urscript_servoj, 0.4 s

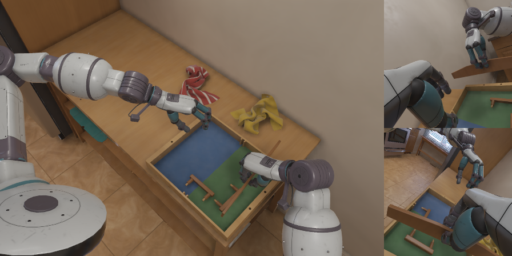R joints 97 47 -35 105 108 -90 -35, 675 -169 202, 0 16 -99, 0 99 16, 2, tips 22 44 153, 31 65 155, 6 68 154. L joints -24 119 69 125 86 -27 25, 684 82 247, 24 -34 -91, -61 67 -41, 48, tips 22 -24 153, 30 -93 155, 6 -93 155. Torso joints 285. Base. Camera 227 -364 1114, 41 42 -81, 70 -71 -1
servoj([1.6900, 0.8125, -0.6041, 1.8281, 1.8800, -1.5723, -0.6186]) # right
rq_move(251) # right
set_thumb([0.022, 0.044, 0.153]) # right
set_index([0.031, 0.065, 0.155]) # right
set_middle([0.006, 0.068, 0.154]) # right
servoj([-0.4139, 2.0691, 1.2088, 2.1753, 1.5079, -0.4785, 0.4294]) # left
rq_move(151) # left
set_thumb([0.022, -0.024, 0.153]) # left
set_index([0.030, -0.093, 0.155]) # left
set_middle([0.006, -0.093, 0.155]) # left
set_torso([0.285])
set_base([0.000, 0.000, 0.0000])

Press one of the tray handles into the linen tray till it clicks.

servoj([1.7112, 0.8080, -0.6214, 1.8302, 1.8638, -1.5933, -0.6035]) # right
rq_move(255) # right
set_thumb([0.026, 0.074, 0.141]) # right
set_index([0.028, 0.042, 0.144]) # right
set_middle([0.007, 0.059, 0.150]) # right
servoj([-0.3394, 2.1488, 1.1900, 2.2782, 1.1741, -0.7653, 0.9665]) # left
rq_move(155) # left
set_index([0.030, -0.092, 0.154]) # left
set_middle([0.006, -0.092, 0.155]) # left
